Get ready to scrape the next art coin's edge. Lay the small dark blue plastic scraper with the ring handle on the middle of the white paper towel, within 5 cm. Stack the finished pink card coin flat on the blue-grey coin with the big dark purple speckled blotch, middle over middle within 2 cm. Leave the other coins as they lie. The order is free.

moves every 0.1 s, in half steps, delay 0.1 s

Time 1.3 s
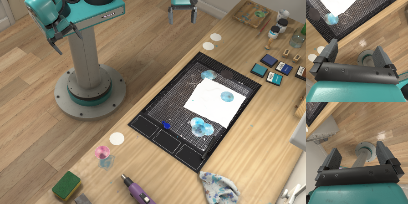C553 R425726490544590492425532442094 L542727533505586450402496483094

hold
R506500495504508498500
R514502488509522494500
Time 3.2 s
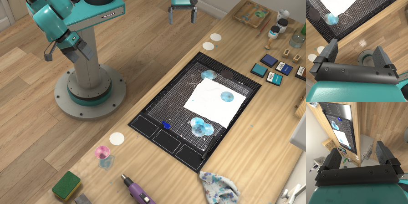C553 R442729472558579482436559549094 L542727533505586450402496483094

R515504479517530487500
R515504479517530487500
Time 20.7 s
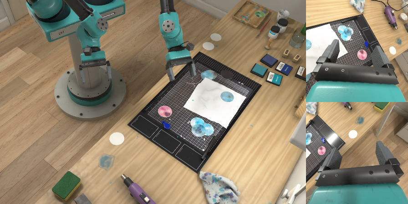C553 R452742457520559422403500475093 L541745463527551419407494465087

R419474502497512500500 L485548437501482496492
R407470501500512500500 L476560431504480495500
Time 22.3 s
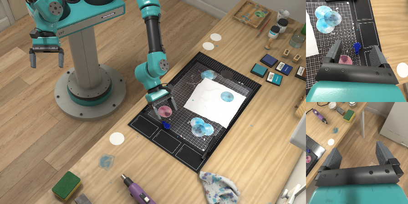C553 R408727459506557418400500493093 L526773438545561435418500442076

L510524473
L514532468500500500496
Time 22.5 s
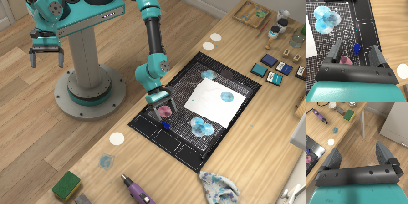C553 R408727459506557418400500493093 L527776436545562436418500442072

L514532471
L510534480500500500496
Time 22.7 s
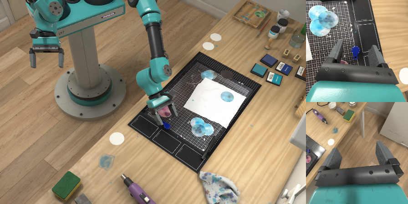C553 R408727459506557418400500493093 L529780432545562436418500442064

L504530488
L502524494500500500496
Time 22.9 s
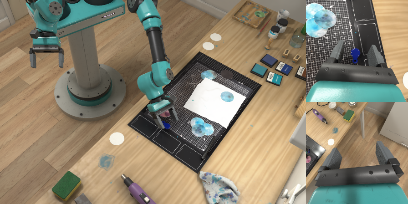C553 R408727459506557418400500493093 L529783431545562436418500442060

L501516498
L500508500498500499496
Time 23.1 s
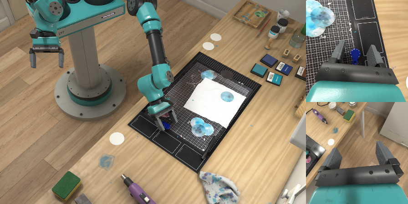C553 R408727459506557418400500493093 L529785431545562436418500442056

hold
L500500500500500500496
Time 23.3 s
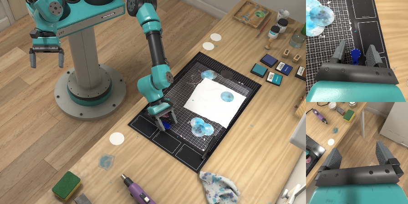C553 R408727459506557418400500493093 L529785431546561435418500442052

hold
L500500500500500500496
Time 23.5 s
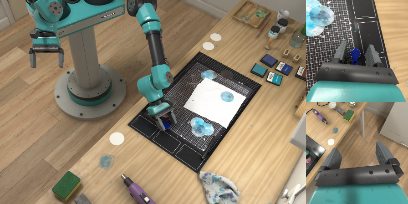C553 R408727459506557418400500493093 L529785431546561436418500442052

hold
L500500500500500500496
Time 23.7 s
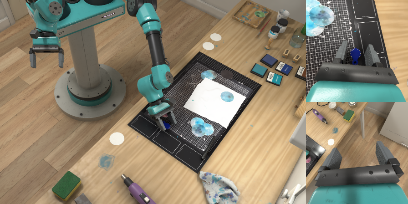C553 R408727459506557418400500493093 L529785431546561436418500442044

hold
L500500500500500500496
